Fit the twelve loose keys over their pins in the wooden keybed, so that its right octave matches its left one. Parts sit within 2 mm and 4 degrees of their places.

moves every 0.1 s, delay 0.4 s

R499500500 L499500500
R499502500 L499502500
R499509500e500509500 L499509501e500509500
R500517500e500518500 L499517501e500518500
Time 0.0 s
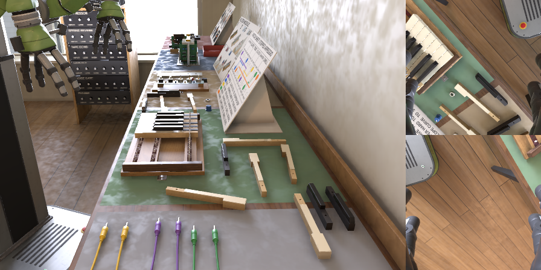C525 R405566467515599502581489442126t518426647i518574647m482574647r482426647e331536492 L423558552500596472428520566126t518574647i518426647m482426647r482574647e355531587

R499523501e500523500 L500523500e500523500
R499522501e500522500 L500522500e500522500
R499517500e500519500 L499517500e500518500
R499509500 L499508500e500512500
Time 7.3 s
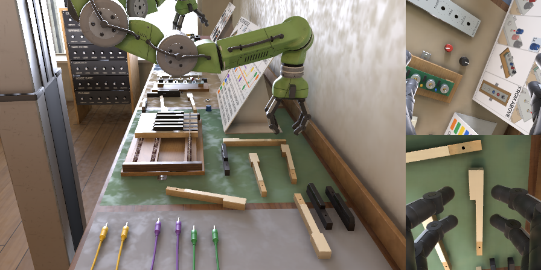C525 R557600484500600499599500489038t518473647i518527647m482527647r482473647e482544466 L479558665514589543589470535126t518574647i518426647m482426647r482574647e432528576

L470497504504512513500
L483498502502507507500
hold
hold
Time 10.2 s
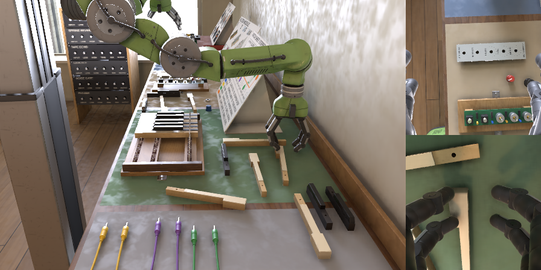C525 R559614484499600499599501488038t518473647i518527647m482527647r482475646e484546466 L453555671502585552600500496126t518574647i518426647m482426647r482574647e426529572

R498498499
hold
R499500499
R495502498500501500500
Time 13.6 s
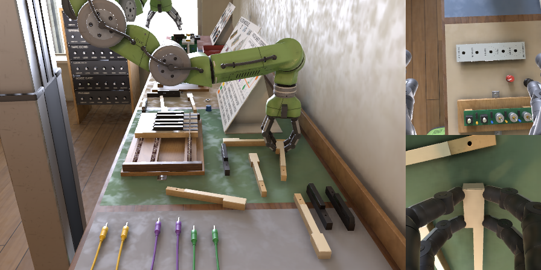C525 R554610483500600499599500484015t518485645i518516646m482516646r482485646e478549465 L453555671502585552600500496126t518574647i518426647m482426647r482574647e426529572

R499497499
R496483500500498500500
R489470501500495500500
R473470503500487500500
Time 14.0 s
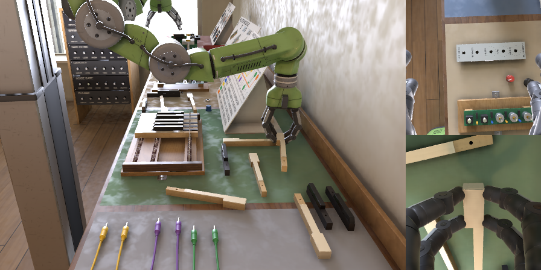C525 R554607483500600499599500484015t518485645i518516646m482516646r482485646e478548465 L453555671502585552600500496126t518574647i518426647m482426647r482574647e426529572

R456479504500479500500
R446489506500473501500
R443496507500471501500
R442500507500471501500
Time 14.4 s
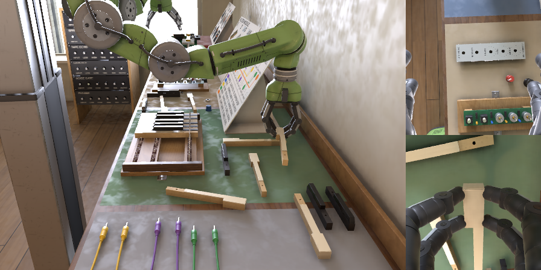C525 R551599483500600499599499489015t518485645i518516646m482516646r482485646e474547464 L453555671502585552600500496126t518574647i518426647m482426647r482574647e426529572

R441501506500471502500
R442501506500470502500
R442501507500470501500
R441501508500470501500
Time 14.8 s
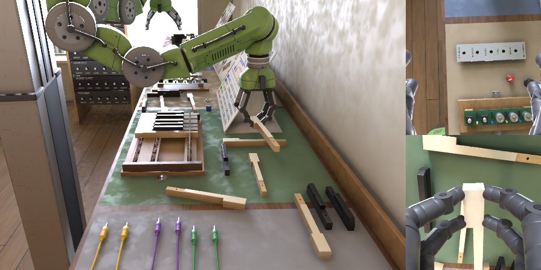C525 R529595486502600500596499526015t518485645i518516646m482516646r482485646e454551462 L452555671502585552600500496126t518574647i518426647m482426647r482574647e426529572

R440501507500471502500
R441501506500471502500
R441500506500470501500
R441500506500470501500
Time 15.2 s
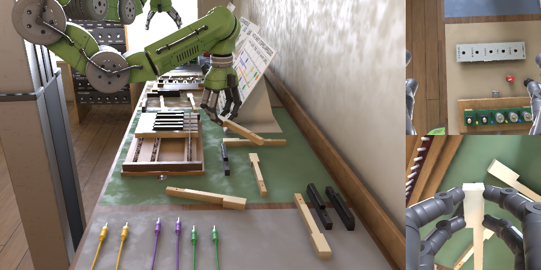C525 R505595489502600500577499564015t518485645i518516646m482516646r482485646e435552456 L453555671502585552600500496126t518574647i518426647m482426647r482574647e426529572

R441500506500471502500e475488466 Le500501500
R442501507500471502500e485492464
R445502507500472502500e495500465 Le500502501
R458511505501479502500e501508473 Le500500500
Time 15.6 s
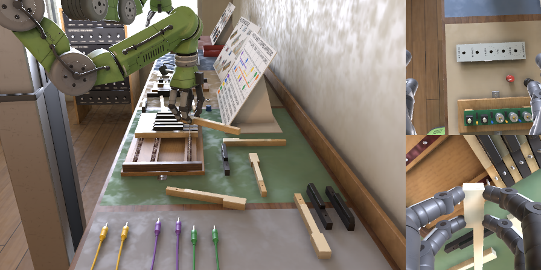C525 R481595492501600500544499590015t518485645i518516646m482516646r482485646e419550445 L453555671502585552600500496126t518574647i518426647m482426647r482574647e426529572

R475516503501487501500e503509483 Le500497500
R488513501500494501500e501506493
Re500502498
hold
